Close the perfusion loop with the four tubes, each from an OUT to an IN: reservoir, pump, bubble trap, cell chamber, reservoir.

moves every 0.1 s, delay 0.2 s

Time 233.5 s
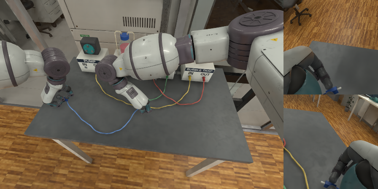C553 R499645339514598515567502426000t525543633i527570636m509556579e571552330 L406644349517595524577472558000t525458633i527431636m509444579e341542285 E507553

R493499515501490500500 L500499514503510497500
R492499516501491500500 L500499515503510497500
R493500516501491500500 L499500515503510498500
R493499517501490500500 L499499516503510498500
R493499517501490500500t500505497 L499499516503510497500
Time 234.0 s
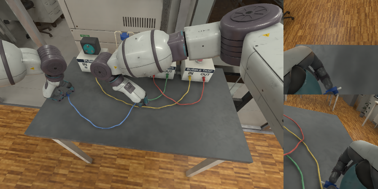C553 R495644347510598517579503438000t525543633i527570636m509556579e565549332 L406644357526593525584465542000t525458633i527431636m509444578e341541284 E507553

R493499518501490501500 L500499517503510497500
R494500518500490501500 L500500517502510497500
R494499519501490500500 L500500518502510497500
R493500519501490500500 L500500518503509497500
R493500520501490500500 L500500519503509497500e500497501
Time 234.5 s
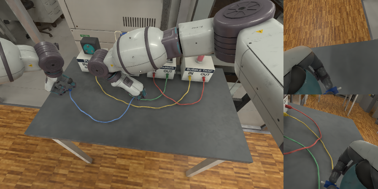C553 R492644356506598519588503453000t525543633i527570636m509556579e561547332 L407644365535591523588460525000t525458633i527431636m509444578e340542283 E507553

R493500520501490501500 L500500520503510497500t500494497i501506497
R494499521501490501500i501495498 L500499521503510497500t500493497i501507496
R494499522501490500500t501506497i501494497 L501500521503510497500t501492497
R495500522501491500500t501507497i501493497 L501500522503509497500t501491496i502509495
R495501523501491500500t501508496i501492496e496504500 L501501522503509497500t501490496
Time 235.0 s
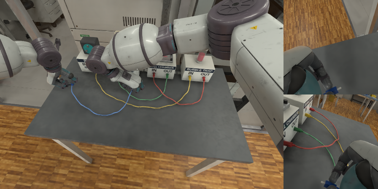C553 R488644367502598521595504469000t525543633i528570636m509556579e556545333 L407643375543588520589455508000t524458633i527431636m509444578e341541284 E507553

R495500522501491501500t501509496i501491496e499509499 L501501522503508498500
R495501520501492501500t501510495 L501501520502508498500
R496500518501494500500i502491495e499506500 L502500518502507498500i502510494
R497501514501495500500e500510500 L501501514502505499500e503500506
R497501510500496500500 L500501510502503499500t500492496i501508495
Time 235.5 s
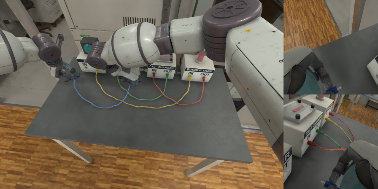C553 R486644377499598521598505483000t525544633i527570636m509556579e554547333 L408644385549586516587451493000t525458633i528431636m509444578e343541288 E507553

R499498508t501508496i501493496e503507499 L500497508t500495498i500506497
R500501503t500505498i500495498 L500501503500501499500t500497498i500505497
R500502500i500496498
R500498501501499500500t501504498
Lt501496498
